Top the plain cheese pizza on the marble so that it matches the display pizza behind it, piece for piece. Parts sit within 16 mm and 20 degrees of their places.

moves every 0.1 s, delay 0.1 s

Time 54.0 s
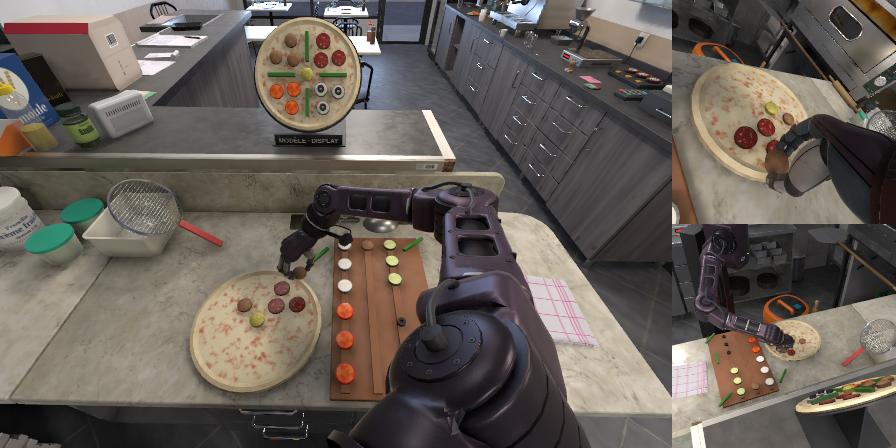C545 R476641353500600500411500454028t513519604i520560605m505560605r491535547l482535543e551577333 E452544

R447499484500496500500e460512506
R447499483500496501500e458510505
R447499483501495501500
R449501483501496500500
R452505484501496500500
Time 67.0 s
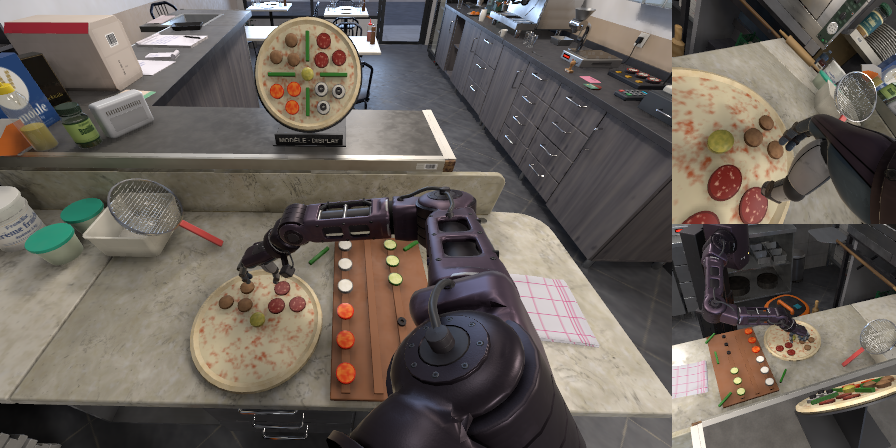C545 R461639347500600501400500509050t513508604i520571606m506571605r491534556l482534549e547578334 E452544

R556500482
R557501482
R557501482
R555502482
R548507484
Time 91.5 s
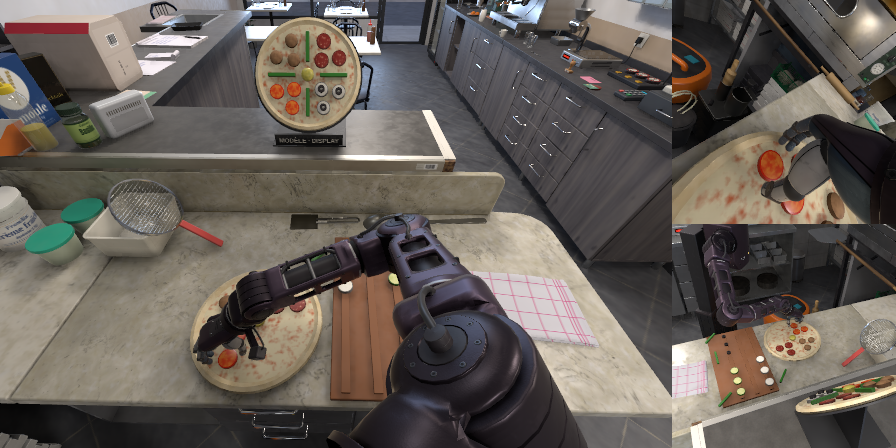C545 R446647309500600501401500483051t513508604i520571605m505571605r492534552l482534548e531591332 E452544

R537477524r500500502l500500501
R545487529r500500502l501499501
R548496531
R548500532
R548500532
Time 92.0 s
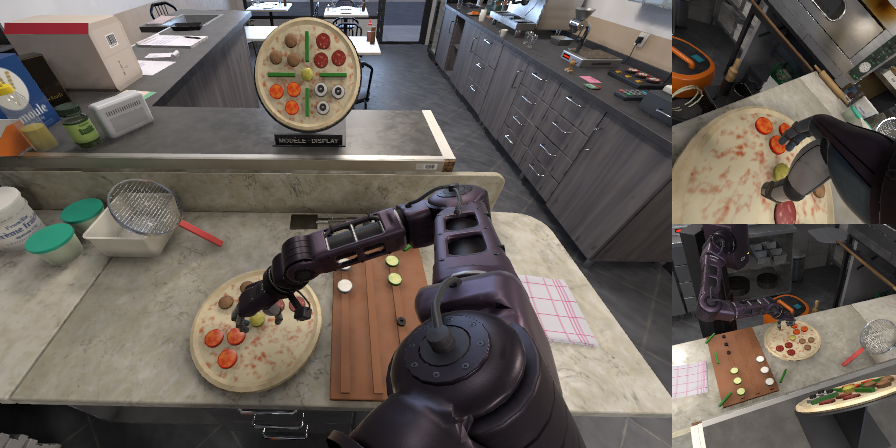C545 R466639323499600500401500483051t513508604i520571605m505571605r492534555l482533550e549577334 E452544

R547500532
R547500532
R548500533
R548501532
R546502531
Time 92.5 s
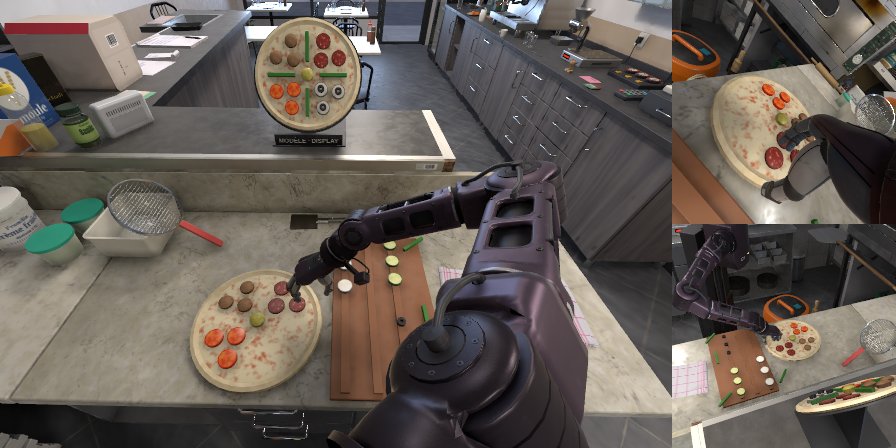C545 R490639340499600500401499483051t513508604i520571605m505571605r492534555l482533550e566563329 E452544

R540506527
R531513520
R519518513
R509520506
R501516501
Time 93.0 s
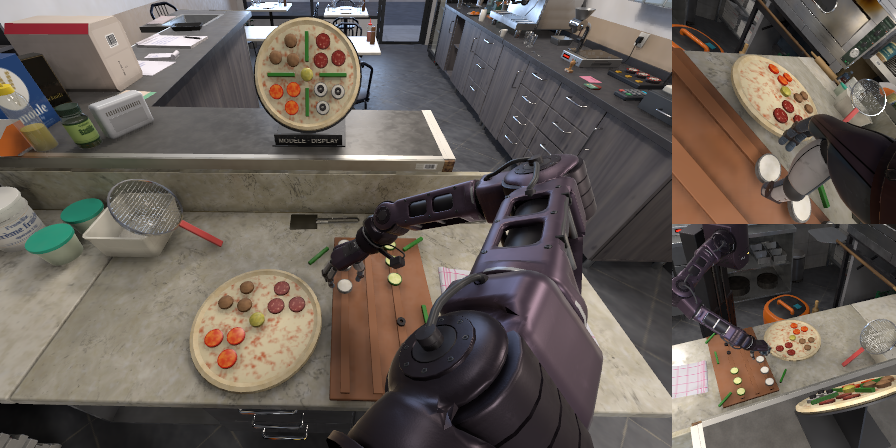C545 R507645351499600500401499483051t513508604i520571605m505571605r492534555l482533550e570559326 E452544

R499512498
R498507498
R499504499
R499501499
hold
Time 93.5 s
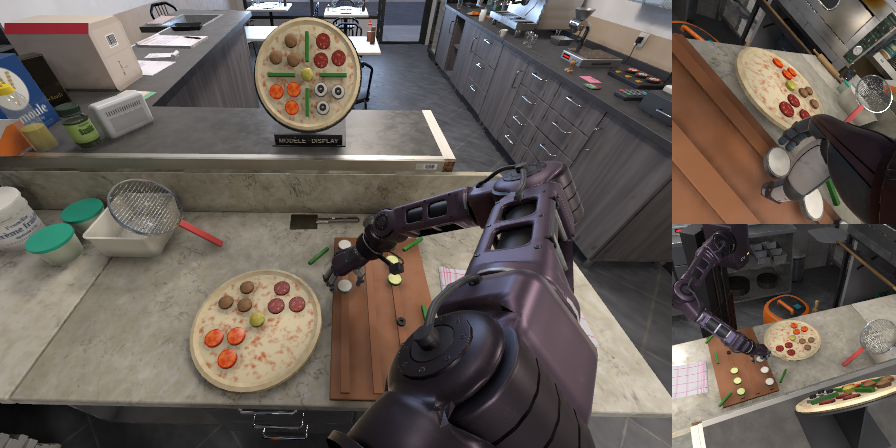C545 R507650351500600500401500483051t513508604i520571605m505571605r492534555l482533550e568563327 E452544

hold
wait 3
R498499499
hold
hold
hold
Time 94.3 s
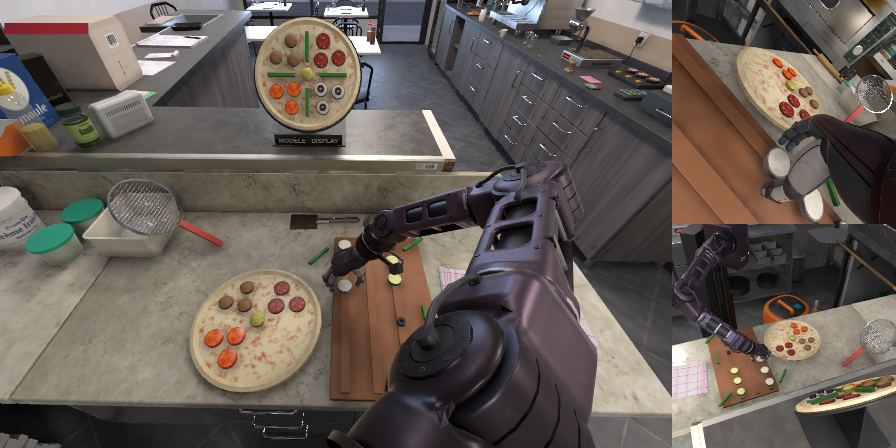C545 R507650351500600500401500483051t513508604i520571605m505571605r492534555l482533550e568563327 E452544

Rt500512500i500488500m500488500
hold
Rt500512500i500488500m500488500
Rt500500499
Rt500503499i499498499m500498499
Rt501509498i499497499m500497498r500500498l500500498
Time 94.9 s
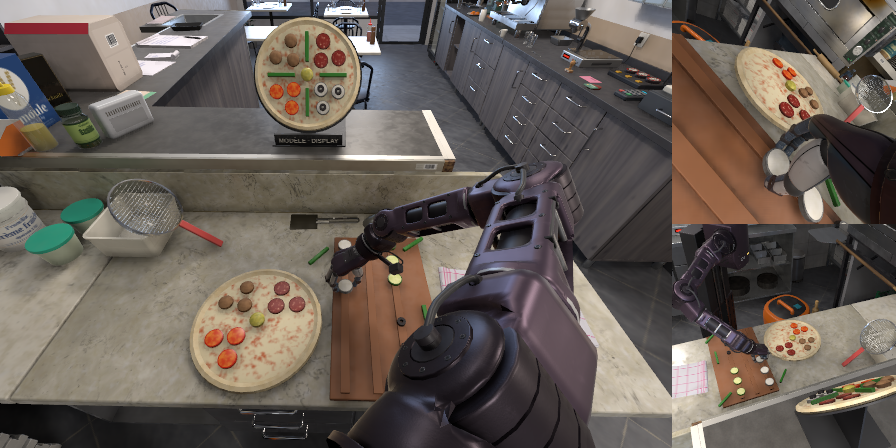C545 R506650351500600500401500483033t513515605i521560606m505560606r492534555l482533550e568563327 E452544

Rt501515498i499497499m500497498
Ri499496499r500500497
R499494499i499494499m500494498l501500498
R499485499i499493499r500500498
R497479497r500500498l500500498
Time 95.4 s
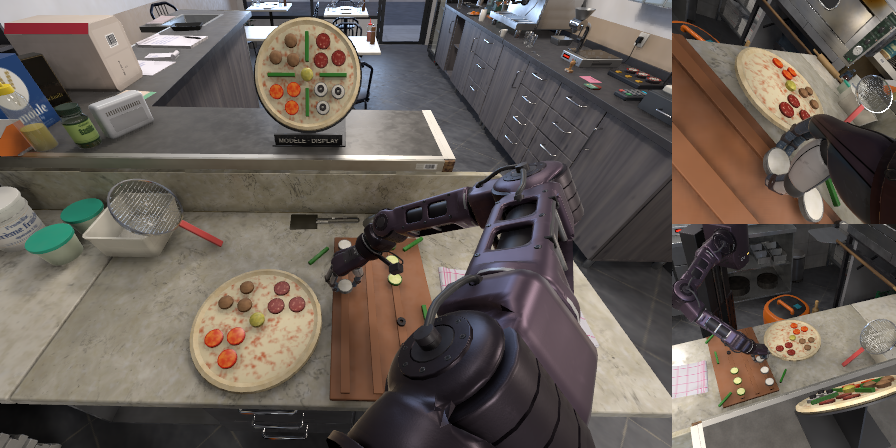C545 R506649351500600500401500483032t513517604i520561605m505561605r492534552l482533548e569562327 E452544

R494479493r500500498l500500498
R493484492
R495492495r499500498l500500498
hold
hold
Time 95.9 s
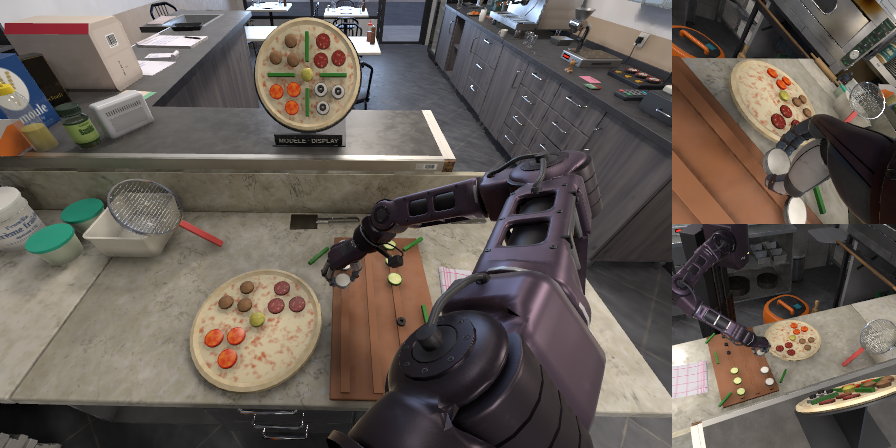C545 R505641349500600500401500483032t513516604i520561605m506560605r492533550l482533545e571558326 E452544

Rr500501499l500501499
R498500497
R492499490500497500500
R484499481500494500500
R474499472500492500500r500501499l500501499
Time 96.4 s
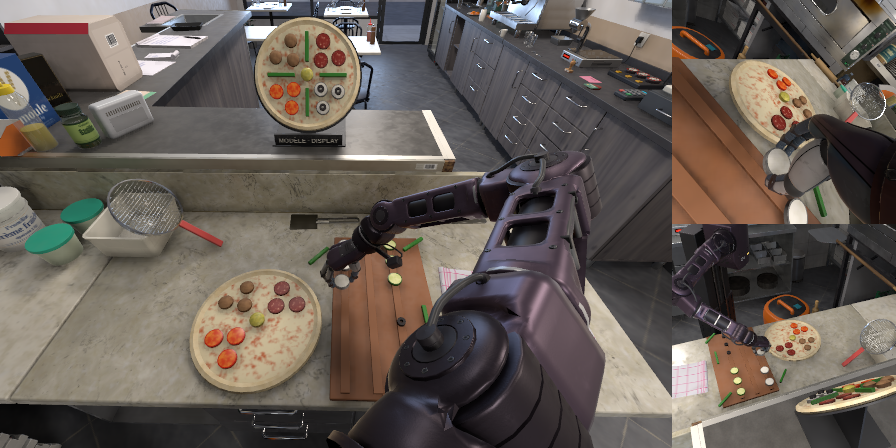C545 R504641348500600500402500482032t513516604i520561605m506560605r492534548l482534543e571558326 E452544

R468498465500492499500
R465498461500492500500
R464499459500492500500
R465502460500493500500e480516510
R467506463500493500500
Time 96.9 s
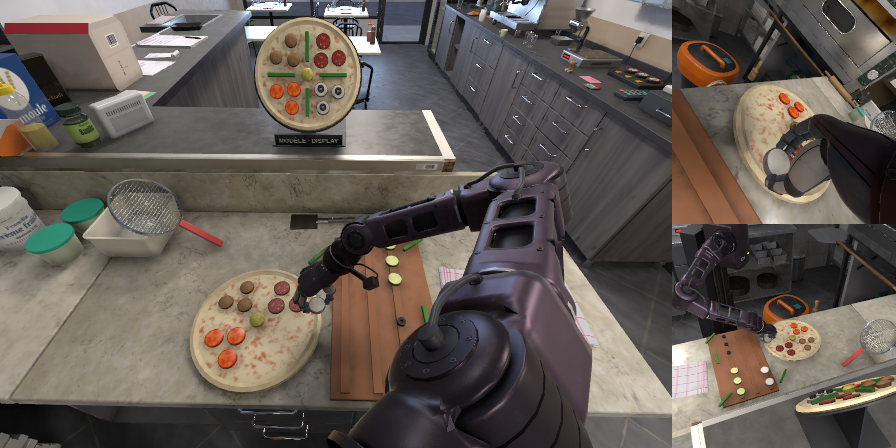C545 R489641331500600500405500468032t513516604i520561605m506560605r492535547l482535543e566564329 E452544

R475513472500493500500
R484520480499494500500
R492520490500496500500
R497517496
R500513499
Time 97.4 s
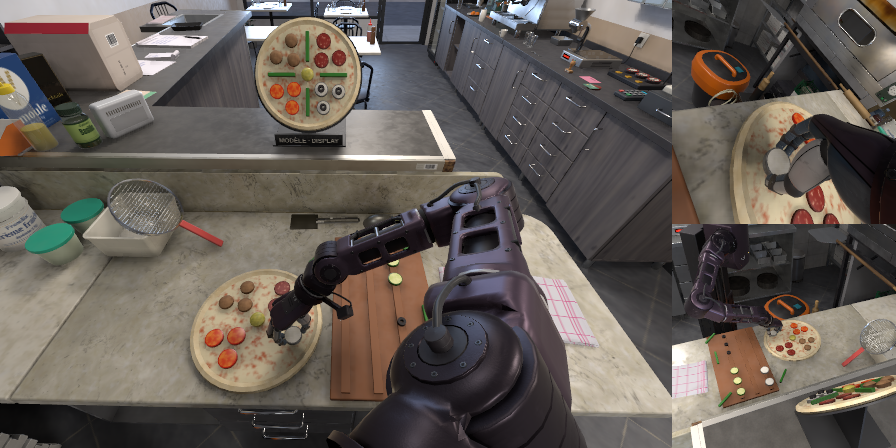C545 R478648318500600500409500458032t513516604i520561605m506560605r492535547l482535543e557573332 E452544

R500509499
hold
R499501499
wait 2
R500500499t500506499i500497499m500497499
Rt500501500i500499500m500499500
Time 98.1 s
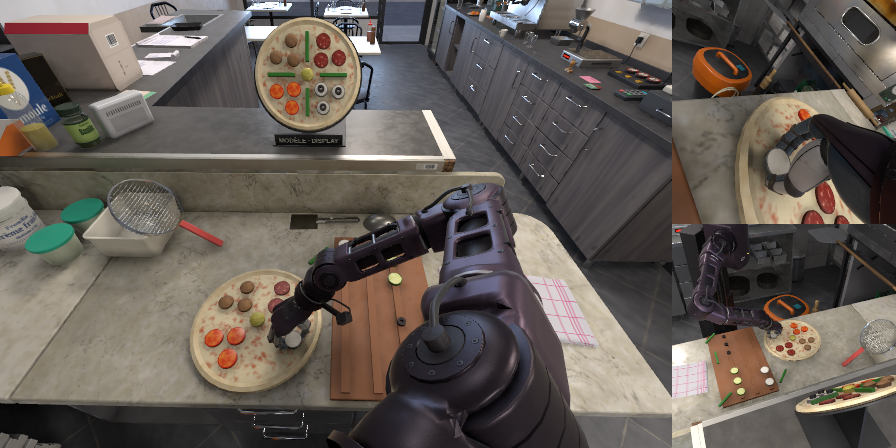C545 R478652318500600500409500458032t513516604i520561605m506560605r492535547l482535543e555575332 E452544

Rt500498500i500502500m500502500
Rt500496500i500504500m500504500
Rt500491500i500510500m500510500r500500501l500500501
Rt500492500m500509500l501498502
Rt500495500i500506500r500499505l501498504
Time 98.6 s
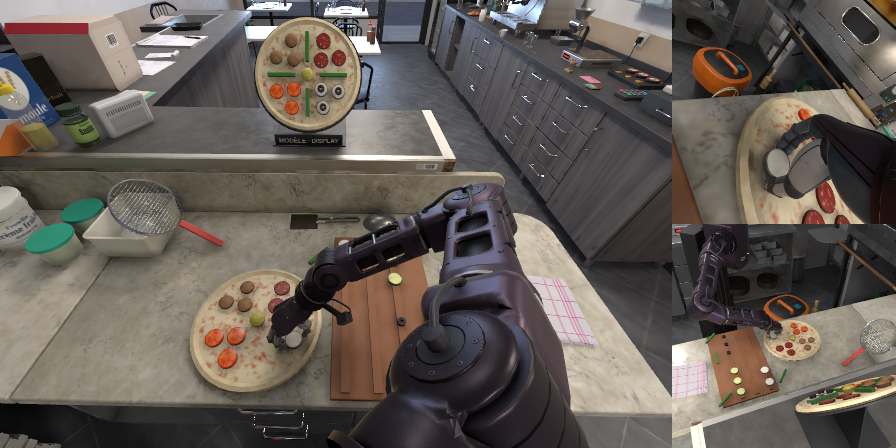C545 R478652318500600500409500458040t512512605i520565605m506565605r492535547l482535543e555575332 E452544

Rt500499500m500502500r500499504l500499503
R499493499l500501504
R500482500t500501500r500500502l500500504
R504473508i500499500
R512470520r500500502
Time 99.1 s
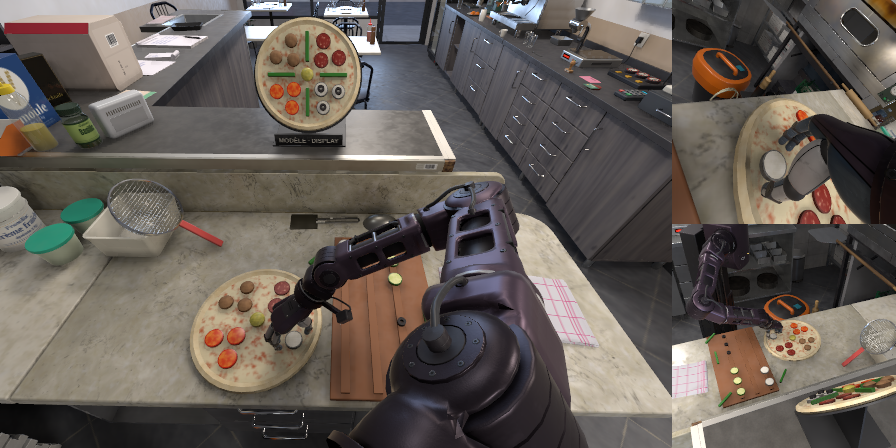C545 R478649319500600500409500458051t512507605i520571606m506571605r492534552l482534548e556573332 E452544

R520475533r500500502
R525486542
R527495545r500500502
R527499547
R527500547
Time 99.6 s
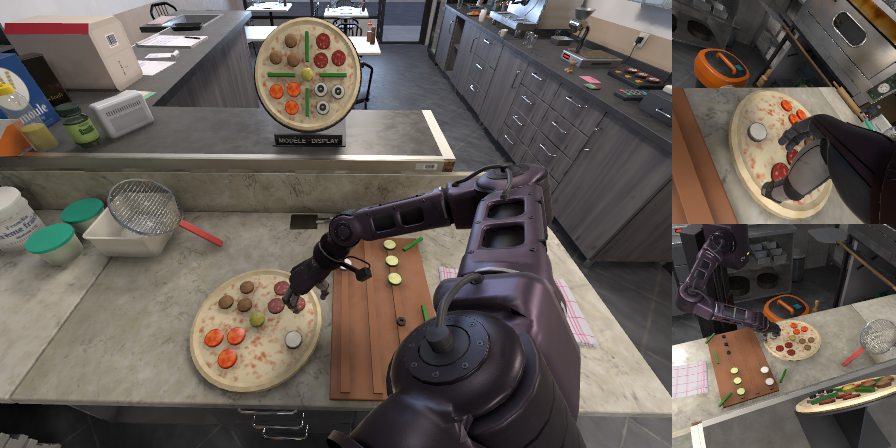C545 R488639336500600500409500458050t512508605i520570606m506571605r492534555l482533550e564565330 E452544

R527500547
R527501546
R526503544
R523508538
R516515527
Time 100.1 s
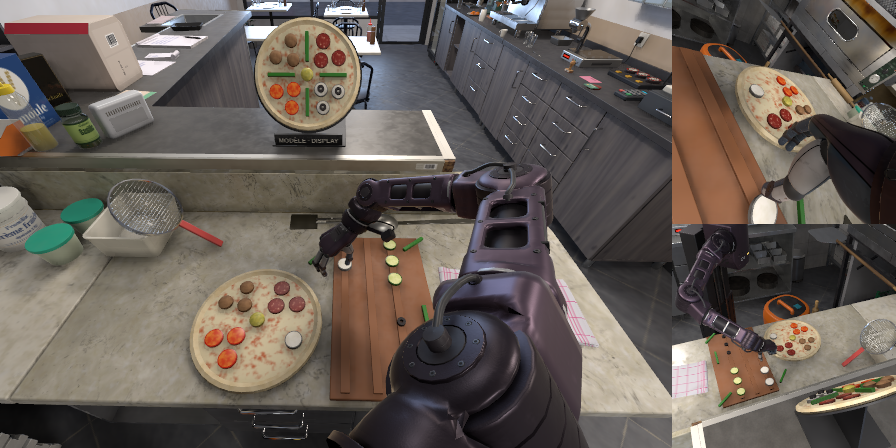C545 R502640360500600500409499458050t512508605i520570606m506571605r492534556l482533550e563565330 E452544

R509519515
R503518506
R500514500
R499511499
R500507499
